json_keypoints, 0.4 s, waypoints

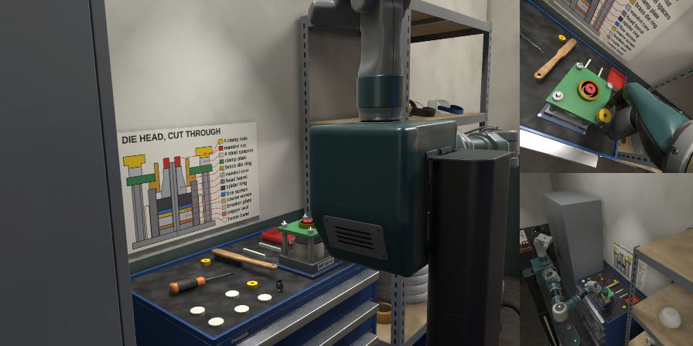R 412 -382 156, 0 1 -100, 100 -9 0, 12, tips 14 28 124, 15 65 125, 7 45 63, -10 42 56, -22 42 51. Base. Camera -296 634 496, 69 -70 -16, -72 -70 -4
{"arm": {"points": [412.3, -383.4, 276.2, 396.3, -380.8, 156.3, 427.8, -383.6, 156.2], "thumb": [13.8, 28.3, 123.6], "index": [15.0, 65.1, 124.9], "middle": [6.7, 44.8, 63.0], "ring": [-10.3, 42.3, 56.0], "little": [-21.8, 41.8, 51.1]}, "base": [0.0, 0.0, 0.000]}

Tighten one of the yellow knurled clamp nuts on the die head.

{"arm": {"points": [411.9, -382.3, 276.5, 405.5, -374.4, 156.5, 418.0, -389.9, 156.5], "thumb": [17.2, 49.1, 116.8], "index": [18.7, 43.6, 117.1], "middle": [6.7, 44.6, 63.4], "ring": [-9.6, 41.7, 56.5], "little": [-21.4, 41.8, 51.0]}, "base": [-0.2, -0.1, 0.000]}
